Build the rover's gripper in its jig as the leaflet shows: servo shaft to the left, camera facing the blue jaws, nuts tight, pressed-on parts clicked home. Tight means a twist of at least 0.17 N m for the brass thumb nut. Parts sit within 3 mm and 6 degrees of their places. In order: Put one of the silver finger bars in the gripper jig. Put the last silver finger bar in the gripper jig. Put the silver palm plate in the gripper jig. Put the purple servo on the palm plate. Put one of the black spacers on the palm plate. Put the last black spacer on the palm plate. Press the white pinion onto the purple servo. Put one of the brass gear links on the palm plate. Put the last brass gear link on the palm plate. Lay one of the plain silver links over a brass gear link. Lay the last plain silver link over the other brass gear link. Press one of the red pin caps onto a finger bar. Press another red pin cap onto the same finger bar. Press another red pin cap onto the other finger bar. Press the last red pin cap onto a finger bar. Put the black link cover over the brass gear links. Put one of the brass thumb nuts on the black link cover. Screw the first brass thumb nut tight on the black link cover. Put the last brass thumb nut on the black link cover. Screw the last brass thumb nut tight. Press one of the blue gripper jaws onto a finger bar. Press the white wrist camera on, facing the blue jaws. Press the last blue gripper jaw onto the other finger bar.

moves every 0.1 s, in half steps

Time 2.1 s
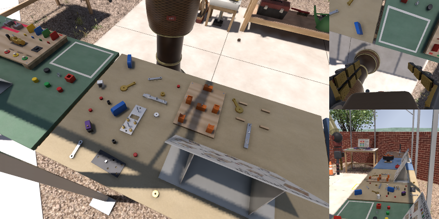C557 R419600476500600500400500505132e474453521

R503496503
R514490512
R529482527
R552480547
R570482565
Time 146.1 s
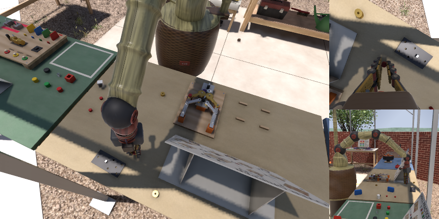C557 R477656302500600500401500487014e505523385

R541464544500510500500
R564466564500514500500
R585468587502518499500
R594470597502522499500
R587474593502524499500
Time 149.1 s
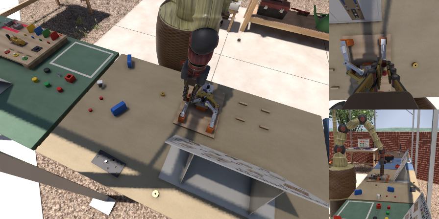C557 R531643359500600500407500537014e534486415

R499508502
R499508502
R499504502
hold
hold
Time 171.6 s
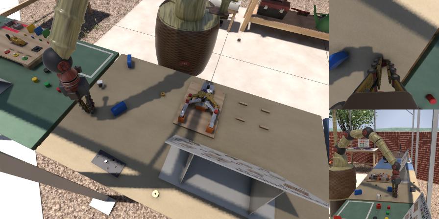C557 R419663354501600500401501486013e471520409

hold
hold
hold
R503496503
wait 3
R502468501
R505442503
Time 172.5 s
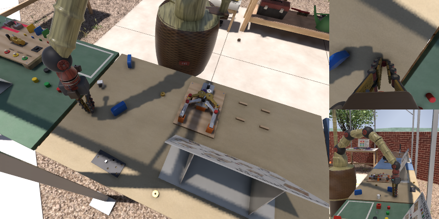C557 R419660354500600500401500486013e471519410

R511434501
R528452504
R557466501
R590472500
R618472502
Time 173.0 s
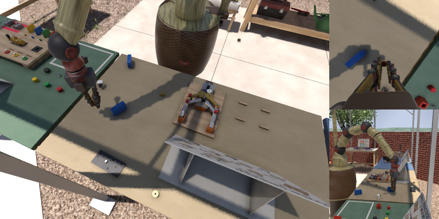C557 R432650354500600500401500486013e479508412

R632472501500500500500
R639474504
R639476504
R637476502
R637478502
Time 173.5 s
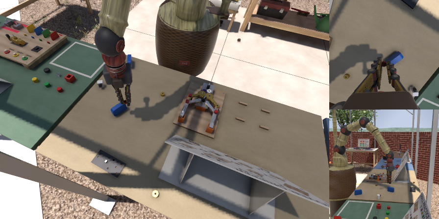C557 R463644355499600500401499486013e498495414

R639478502
R640480501
R640480501
R640482501
R640482501
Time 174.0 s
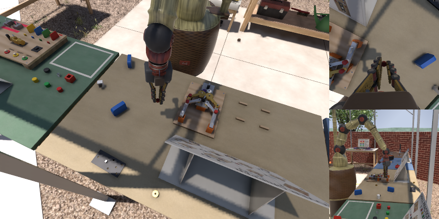C557 R502640355499600500401499486013e517487416

R639484504
R639486502
R639488504
R640490501
R639492502
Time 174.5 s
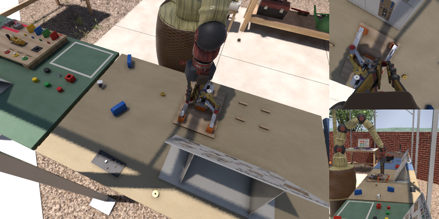C557 R537637356499600500401499486013e535483418

R636496500
R630500500
R607504503
R580508503
R544512501
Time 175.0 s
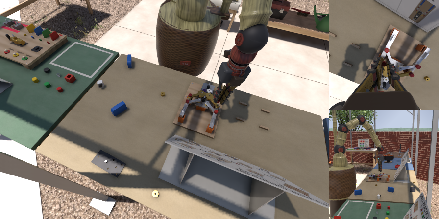C557 R564639356499600500401499486013e550485417

R519516500
R502514501
R498510501
R498504501
hold
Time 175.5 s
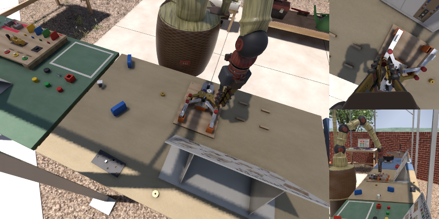C557 R565642356500600500401500486013e551487415

R501498502
hold
R498498501
hold
hold
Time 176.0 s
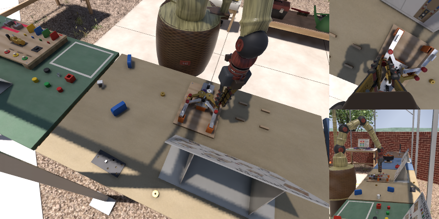C557 R566642356500600500401500486013e552487415

hold
R497496503
R495496504
hold
hold
hold
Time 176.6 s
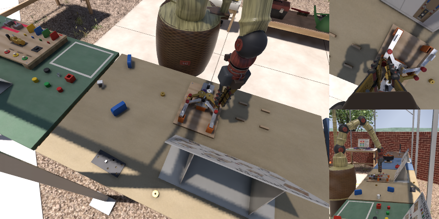C557 R565642356500600500401500486013e551487415

R498502501
R498506501
R497508503
R497506503
R497506503
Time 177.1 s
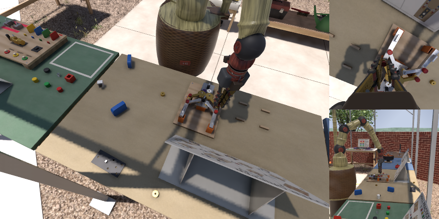C557 R565644356500600500401500486013e551488414

R499508502
hold
hold
hold
hold
R499502502
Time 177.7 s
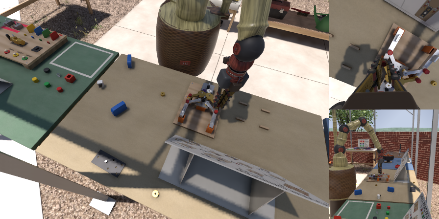C557 R565646356500600500401500486013e552489413

R499506502
R499510502
R499512502
R499514502
R499516502
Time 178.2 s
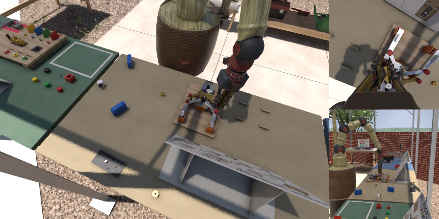C557 R565646356500600500401500486013e552490412

hold
hold
R499510502
R497502503
R497496503
R499492502
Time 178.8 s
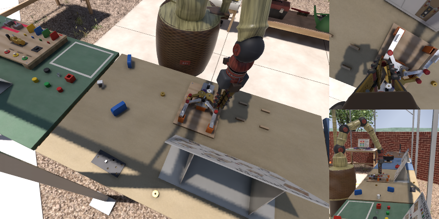C557 R565646356500600500401500486013e552490412

R497490503
hold
hold
R499496502
hold
hold
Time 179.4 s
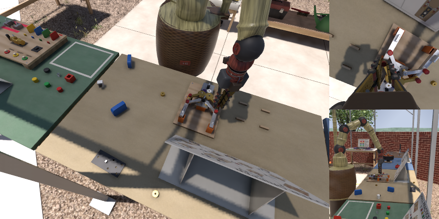C557 R565646356500600500401500486013e552489413

R499500502
R499502502500500500510
R499502502500500500507
hold
hold
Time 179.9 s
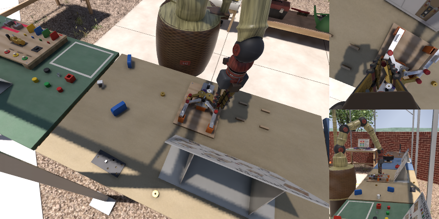C557 R565646356500600500401500486021e552490413

hold
hold
hold
hold
R499474502
R496452501
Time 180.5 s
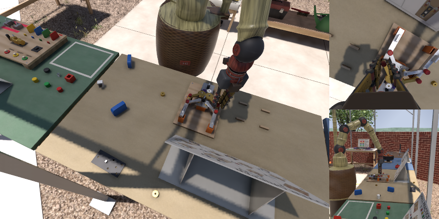C557 R565645356500600500401500486020e552489413

R484450495499496498500
R467468487500492500540
R439486471500486500540
R413494455500482500540
R393500445500478500540
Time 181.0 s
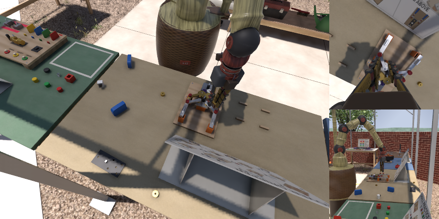C557 R557638351500600500402500479023e545486414

R384500441501474502540
R381502440499472502540
R381506440499470502540
R383508439498470501536
R383510438499468502500
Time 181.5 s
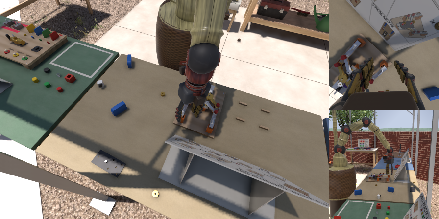C557 R525640334501600501411501454068e530493404

R383512438499468502500
R383514439499468502500
R385512437498468501500
R385512437497468503500
R386512434497470503500
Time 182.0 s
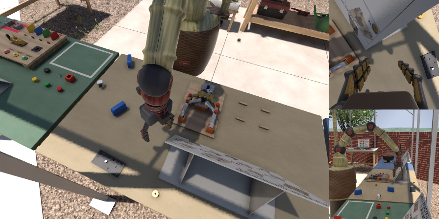C557 R496644317501600501428502431086e515506394

R388514434499472502500
R390514433499472502500
R390514433499472502500
R394514434496474501500
R404514437496476501500
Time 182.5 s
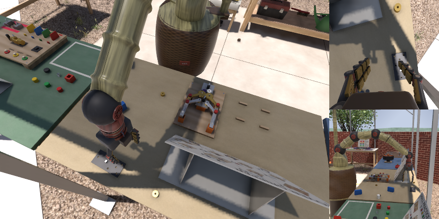C557 R467648300501600501447502415086e500526384

R427516451497482503500
R450516467497488503500
R479510486
hold
R504494501499500502500
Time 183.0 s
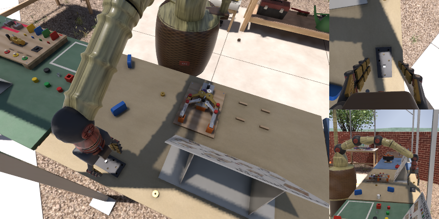C557 R455652292501600500455501411086e494539381

hold
hold
hold
hold
hold
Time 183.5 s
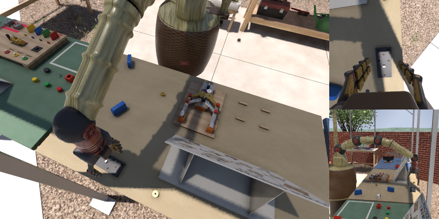C557 R455652292500600500455500411086e494539380

R507494502
hold
R505496503
hold
hold
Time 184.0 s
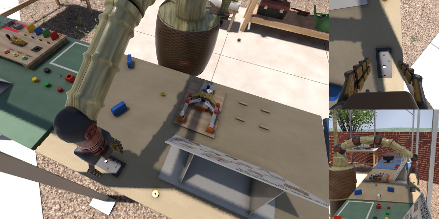C557 R456652292500600500455500411086e494539380

R486520510500500500486
R476544516
R478556517
R490542507
R499522504
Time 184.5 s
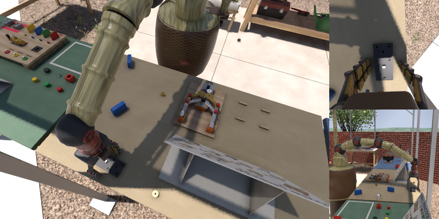C557 R451663294501600501455501411086e491546380

hold
hold
R503494503500500500461
hold
hold
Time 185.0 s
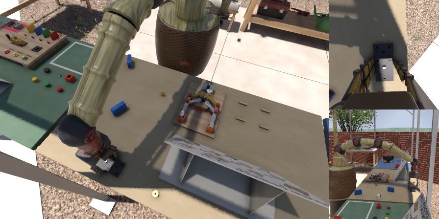C557 R452663294500600501455501411058e491547380

hold
hold
hold
R503496503
hold
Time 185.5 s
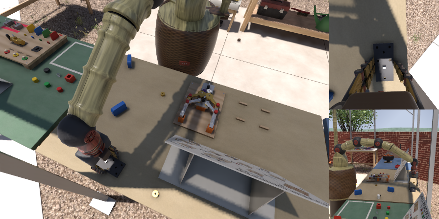C557 R452663294500600500455501411057e491547380

hold
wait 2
R503468503
R503442503
R506432506498502501500
R518448518500506500500
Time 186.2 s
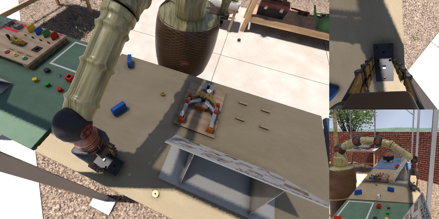C557 R452655294500600500455500411057e492540381

R542464535500516500500
R564466552500526500500
R587470572502536499500
R600470582502540499500
R608474588502544499500
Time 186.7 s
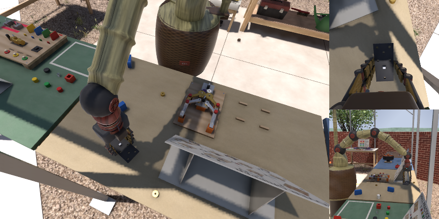C557 R469648308499600499435499424057e501518389

R608476588501546498500
R608478586503546497500
R609478584503546497500
R609480584503546497500
R612480585501548498500
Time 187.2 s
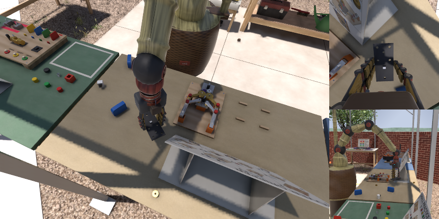C557 R493644327500600499412499453057e516498401

R612480585501548498500
R612480585502546499500
R611480583503546497500
R611482583503546497500
R609482582501546498500
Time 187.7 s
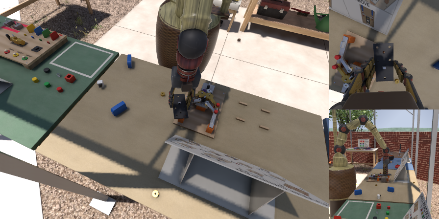C557 R524639351500600500400500497057e530486415

R609482582501544498500
R608482580501542498500
R605486577503538497500
R587492565501532498500
R565498547501524498500
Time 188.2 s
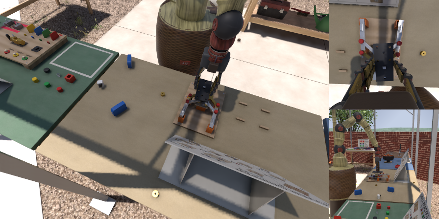C557 R550636370499600500405499531057e543479427

R536508529501514498500
R514514510501506498500
R501514504501502498500
R498508501
R499504502
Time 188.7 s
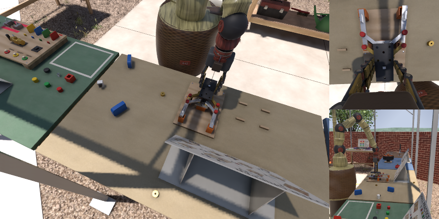C557 R555639374500600501407500538057e546480427

hold
hold
hold
R498498501
hold
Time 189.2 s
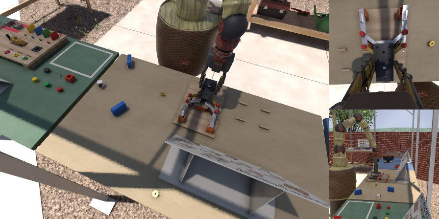C557 R555640374500600500407500537057e546480426

hold
R499500502
R499504502
R499508502
R498508501
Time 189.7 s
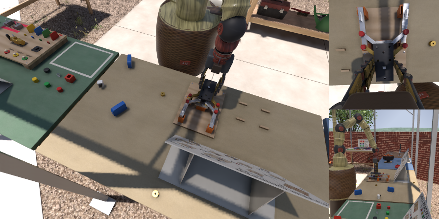C557 R555642374500600501407500537057e546481425

R498508501
R499506502
hold
hold
R499498502
R499492502
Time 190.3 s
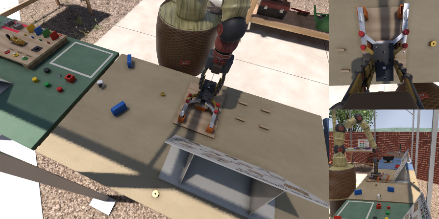C557 R555642374500600501407500537057e546482425

R499490502
hold
R497496503
R497502503
R499506502
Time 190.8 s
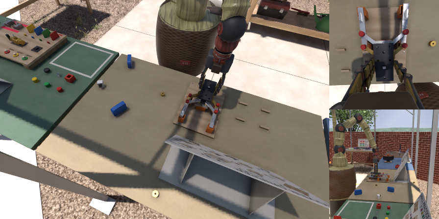C557 R555642374500600500407500537057e546481425

R498508501
hold
hold
hold
R499496504
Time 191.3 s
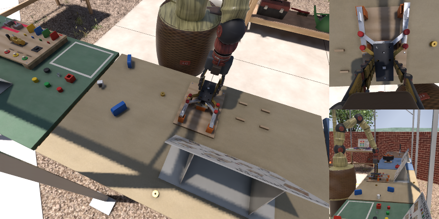C557 R555643374500600500407500537057e546482424

hold
R499498502
R498500501
R498502501
R499504502
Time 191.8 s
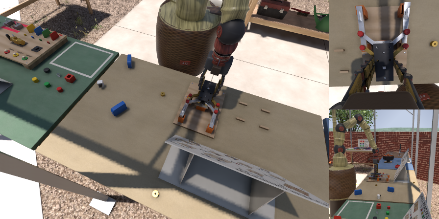C557 R555644374500600500407500537057e546483423

R499506502
R499508502
R499508502
R499504502
hold
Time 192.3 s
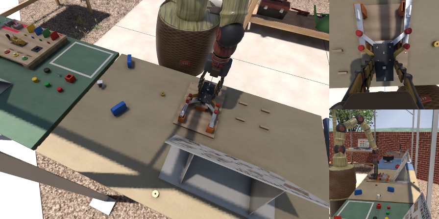C557 R555646374500600501407500537057e547484422

hold
hold
hold
R494498502
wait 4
R499498502500500500510
R499498502500500500506
hold
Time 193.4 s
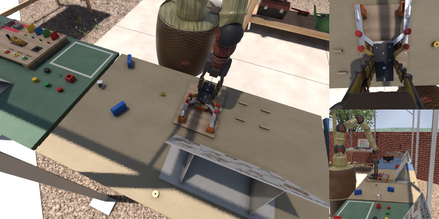C557 R555646374500600501407500537057e546484422

hold
hold
hold
hold
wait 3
R497472503
